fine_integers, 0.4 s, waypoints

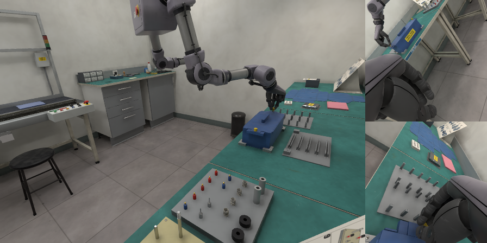R 527 -291 114, 7 -2 -100, 98 20 7, 2, tips 15 36 123, 21 51 124, 5 56 125, -12 43 55, -28 40 51. L 407 324 133, 5 -9 -99, 10 99 -9, 8, tips 15 -35 124, 21 -58 125, 5 -58 125, -11 -40 66, -27 -38 59. Base. Camera -273 -985 427, 34 87 -36, 92 -39 -6
52693,-29077,11431,19479,23791,518,218,1539,3633,12346,2073,5051,12395,500,5649,12520,-1183,4337,5549,-2773,4009,5079,40742,32422,13321,1558,30831,-1417,794,1497,-3544,12416,2146,-5846,12497,500,-5831,12544,-1132,-4013,6564,-2705,-3763,5923,0,0,0

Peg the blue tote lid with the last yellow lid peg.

52753,-29103,10990,19482,23790,517,0,1471,5246,11741,2072,4678,12234,500,4152,11719,-1163,4346,5551,-2743,3980,5126,40747,32409,13320,1558,30831,-1420,801,1471,-3586,12421,2128,-5853,12496,500,-5836,12542,-1138,-4012,6573,-2757,-3752,5877,1,8,-5
